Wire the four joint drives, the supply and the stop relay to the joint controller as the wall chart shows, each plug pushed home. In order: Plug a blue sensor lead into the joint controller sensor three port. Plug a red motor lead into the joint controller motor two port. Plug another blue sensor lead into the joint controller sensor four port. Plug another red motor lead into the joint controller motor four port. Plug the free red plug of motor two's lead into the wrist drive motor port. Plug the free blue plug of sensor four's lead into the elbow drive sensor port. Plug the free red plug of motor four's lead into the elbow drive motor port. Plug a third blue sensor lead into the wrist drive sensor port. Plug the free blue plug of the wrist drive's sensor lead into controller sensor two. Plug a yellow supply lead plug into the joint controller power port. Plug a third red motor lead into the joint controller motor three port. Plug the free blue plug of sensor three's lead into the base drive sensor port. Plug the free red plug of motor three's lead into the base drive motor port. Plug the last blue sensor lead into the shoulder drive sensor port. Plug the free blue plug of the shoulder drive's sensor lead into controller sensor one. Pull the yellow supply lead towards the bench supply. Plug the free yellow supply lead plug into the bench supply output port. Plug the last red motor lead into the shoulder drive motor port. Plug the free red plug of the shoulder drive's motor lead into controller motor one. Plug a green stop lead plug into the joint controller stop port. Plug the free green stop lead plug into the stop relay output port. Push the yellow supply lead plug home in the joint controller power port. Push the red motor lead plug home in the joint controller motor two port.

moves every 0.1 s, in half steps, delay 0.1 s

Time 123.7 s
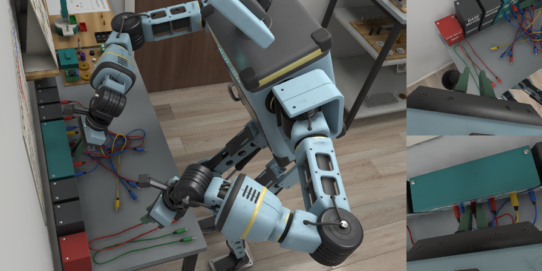C546 R435758464454587483465500594010e462705551 L493735403454587518536499593023e591693371

hold
hold
R504500501501500498513
R502500501
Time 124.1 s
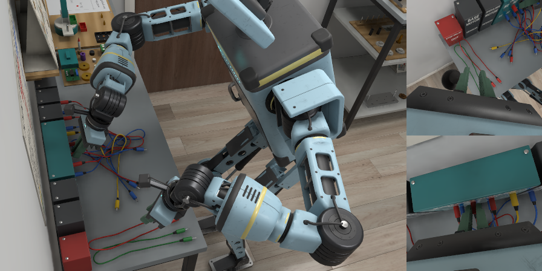C546 R435758464454587483465500594020e463705551 L493735403454587518536500593023e591693371

hold
hold
hold
hold
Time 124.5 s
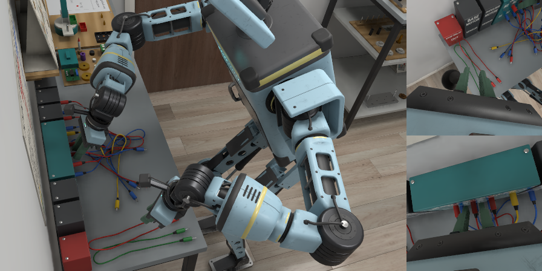C546 R435758464454587483465500594023e463705551 L493735403454587518536500593023e591693371

hold
hold
hold
hold
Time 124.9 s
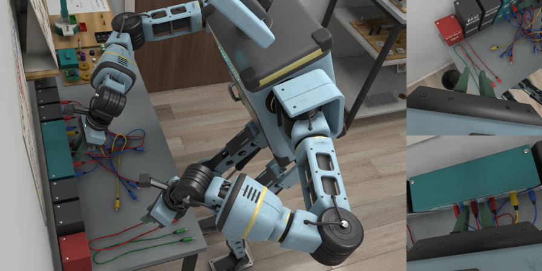C546 R435758464454587483465500594023e463705551 L493735403454587518536500593023e591693371

hold
hold
hold
hold
